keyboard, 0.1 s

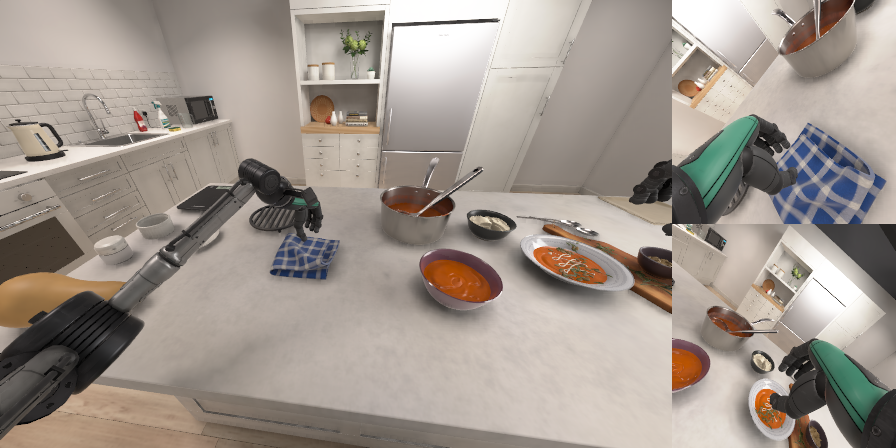R 439 153 266, -3 91 42, -4 -42 91, 35, tips 15 22 125, 21 72 126, 4 73 125, -12 73 122, -28 74 109. L -76 336 492, 1 100 5, -53 4 -85, 31, tips 15 -24 124, 21 -70 125, 4 -71 125, -12 -72 122, -28 -74 109. Camera 403, -1 53 85, 100 2 0

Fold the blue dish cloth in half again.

R> x1 L> d3 s1 i1 e7 z2
